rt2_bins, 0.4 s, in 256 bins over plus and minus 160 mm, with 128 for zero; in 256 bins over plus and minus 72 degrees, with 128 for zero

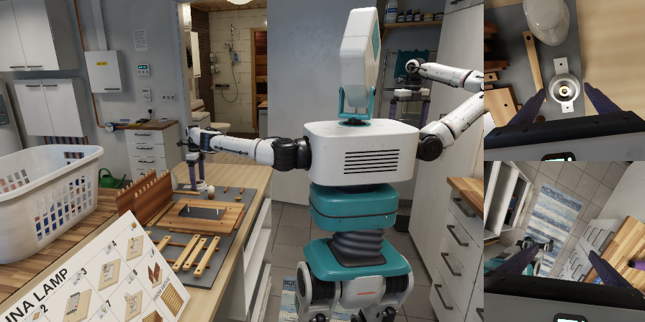R 350 -369 319, 0 0 -100, 0 -100 0, 128. L 533 566 49, 0 0 -100, 95 -32 0, 100. Base. Camera -900 454 647, 94 -7 -33, -9 -100 -3

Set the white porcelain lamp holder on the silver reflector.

0 128 128 128 128 128 128 0 128 128 125 128 128 128 135 128 128 128
